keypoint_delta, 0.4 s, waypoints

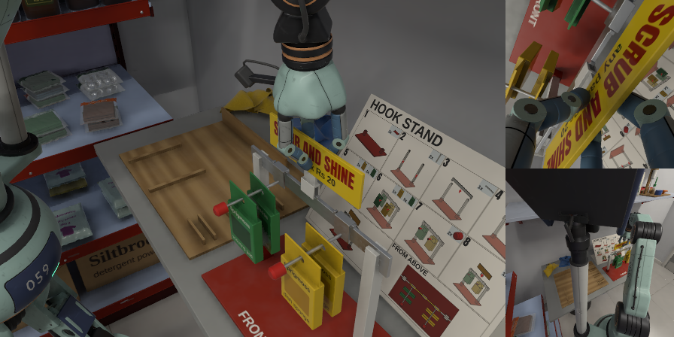R 68 356 527, 7 99 7, 84 -10 54, 6, tips 0 -8 147, 10 8 149, -9 8 148. Base. Camera 672, -2 58 82, 100 4 0

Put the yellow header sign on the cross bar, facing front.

R500502500505499503495501497t500510495i497494498m503493497 B500500500
